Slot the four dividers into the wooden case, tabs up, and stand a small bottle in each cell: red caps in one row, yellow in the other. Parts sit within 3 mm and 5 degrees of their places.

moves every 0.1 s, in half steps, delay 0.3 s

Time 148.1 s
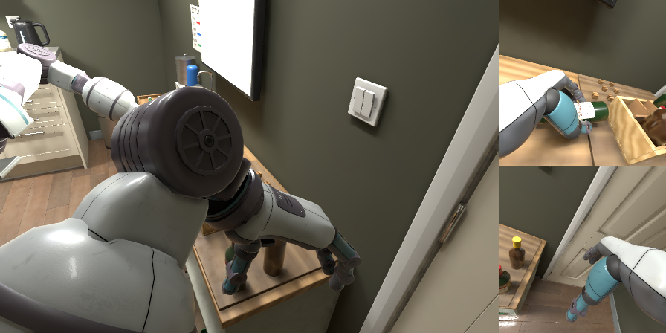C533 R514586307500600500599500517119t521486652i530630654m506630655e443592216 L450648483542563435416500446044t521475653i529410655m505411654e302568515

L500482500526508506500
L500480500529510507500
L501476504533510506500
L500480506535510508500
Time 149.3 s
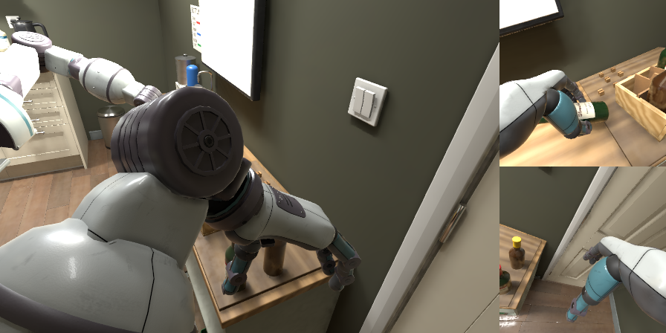C533 R514586307500600500599500517119t521486652i530630654m506630655e443592216 L449640488522595479406515470044t521475653i530410655m506411654e304559514

L497494511535512508500
L497496511535512508500
L497496511537512507500
L497498511537510507500
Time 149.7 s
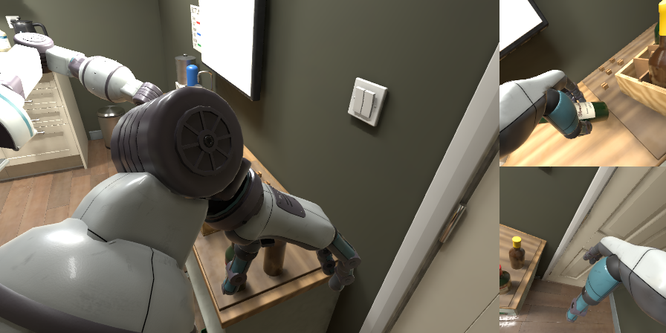C533 R514586307500600500599500517119t521486652i530630654m506630655e443592216 L448639492515599505403516483044t521475653i530410655m506411654e306560515

L497500511535510508500
L496502509535512508500
L497502511535512508500
L497502511535510508500
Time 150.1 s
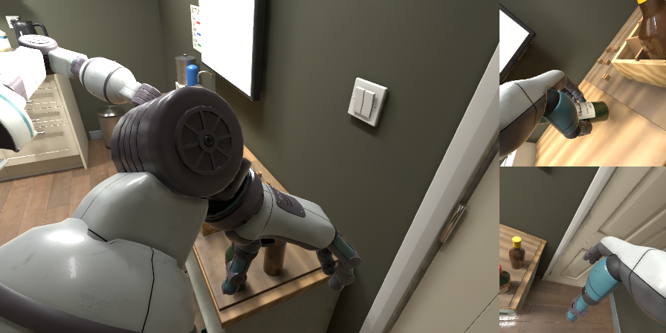C533 R514586307500600500599500517119t521486652i530630654m506630655e443592216 L447639495512596527401514493044t522475653i530410655m506411654e308561516

L497504511535510510500
L496504509535510508500
L496504509531510507500
L496504507526508506500
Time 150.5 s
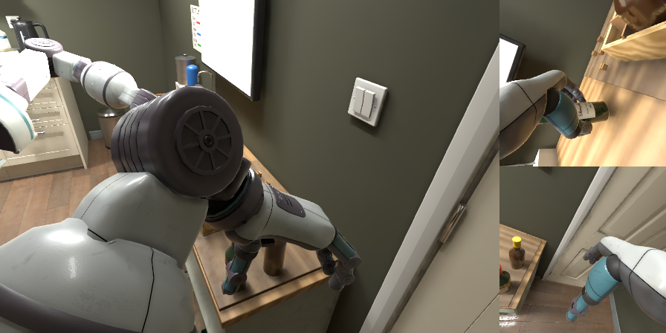C533 R514586307500600500599500517119t521486652i530630654m506630655e443592216 L446640499510586549400509505044t522475653i530410655m506411654e312564517

L498502507520506505500
L499502504513504503500
L499500502509502502500
L498500500507502502500
